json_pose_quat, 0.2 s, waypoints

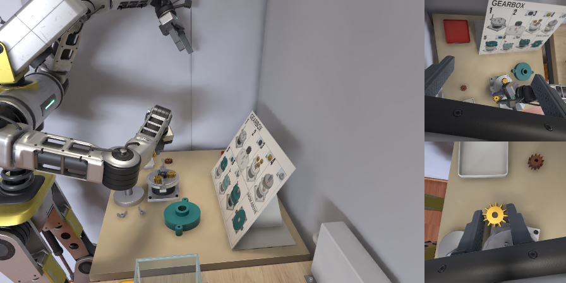R 387 116 125, -19 48 -86, 93 36 0, 32. L 519 241 475, 45 -36 -81, -32 -92 24, 110. Base. Camera 455 -898 655, 13 89 -43, 99 -14 3
{"right": {"position": [0.387, 0.116, 0.125], "rotation": [0.223, -0.544, -0.795, -0.151], "gripper": 0.032}, "left": {"position": [0.519, 0.241, 0.475], "rotation": [0.159, 0.944, -0.124, 0.260], "gripper": 0.110}, "base": [0.000, 0.000, 0.000]}

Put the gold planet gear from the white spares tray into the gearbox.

{"right": {"position": [0.411, 0.067, 0.107], "rotation": [0.238, -0.491, -0.827, -0.136], "gripper": 0.000}, "left": {"position": [0.519, 0.241, 0.474]}, "base": [-0.001, 0.000, 0.000]}
